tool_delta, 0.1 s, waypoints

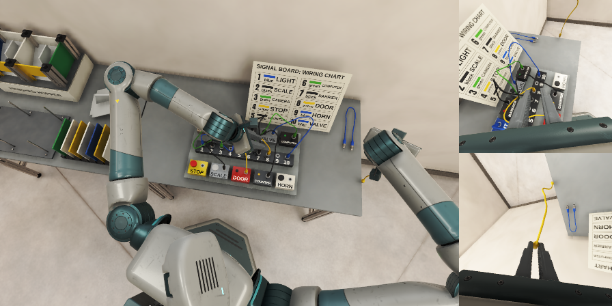R 537 755 318, 64 69 35, -69 31 65, 13. L 111 888 373, 56 82 15, 25 0 -97, 25. Base. Camera 1157, 0 94 35, 100 0 0

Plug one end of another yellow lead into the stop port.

R445503429484494461487 L499500500500499500500 B500500500
